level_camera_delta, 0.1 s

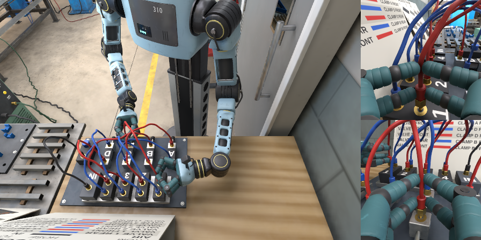R -243 649 466, 17 -2 -98, -98 -3 -17, 2, tips 18 -8 132, 19 10 132, -19 12 131, -19 -11 131. L -123 630 287, -99 2 -17, -17 0 99, 1, tips 19 9 110, 19 -9 108, -19 -12 109, -19 12 109. Base. Camera 1591, -4 77 64, 100 6 0

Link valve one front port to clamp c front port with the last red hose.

R500501500500500500498t500517492i500476487m500480490r500520490 L500505500500500500499t500497498i500504498m500503498r500496498 B500500500
